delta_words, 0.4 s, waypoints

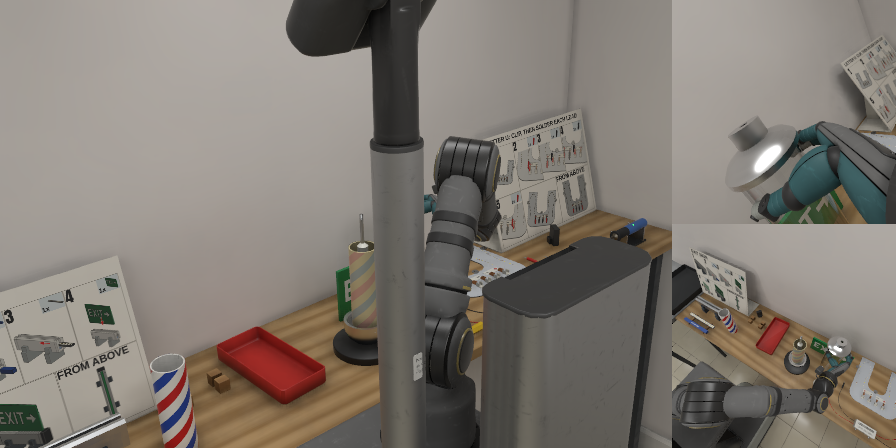R 106 573 1424, -91 25 34, 35 0 94, 68, tips 12 1 106, 18 82 106, 3 82 105. Base. Camera 831, -2 39 92, 100 6 0

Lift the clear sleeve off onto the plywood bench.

R right 3 down 67 away 7 tipaway 0 close 15t504542494i499473501m500482499
